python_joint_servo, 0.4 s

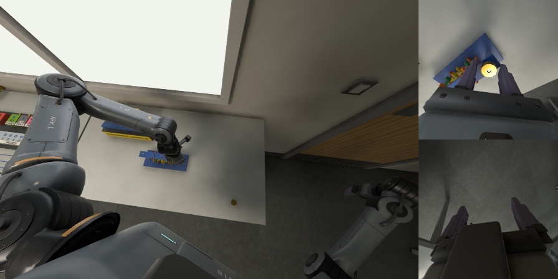R joints 19 25 15 80 -3 -100 -14, 501 -584 181, -2 -33 -95, -11 -94 33, 94. L joints 78 55 -116 127 -63 -26 -51, 292 249 122, 0 0 -100, -47 -88 0, 45. Torso joints 543. Base. Head 28 69. Camera 209 26 850, 32 17 -93, 46 -89 0
right.servo_j([0.338, 0.438, 0.264, 1.402, -0.050, -1.747, -0.236])
right.gripper.move(0.094)
left.servo_j([1.362, 0.961, -2.027, 2.210, -1.106, -0.457, -0.892])
left.gripper.move(0.045)
torso.move(0.543)
base.move(0.000, 0.000, 0.000)
head.move(0.482, 1.200)

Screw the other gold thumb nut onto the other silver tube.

left.servo_j([1.368, 0.959, -2.035, 2.211, -1.102, -0.457, -0.784])
